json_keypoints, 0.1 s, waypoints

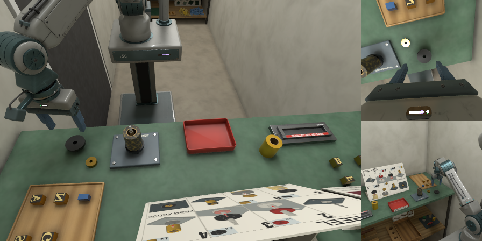R 669 -177 111, 0 0 -100, -18 -98 0, 76. Camera 1046 75 562, -63 12 -77, 13 99 4
{"arm": {"points": [668.6, -177.2, 231.4, 677.5, -129.8, 111.5, 660.6, -224.5, 111.3]}}

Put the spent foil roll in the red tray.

{"arm": {"points": [682.3, -93.4, 276.2, 691.4, -48.3, 156.2, 675.1, -139.1, 156.3]}}
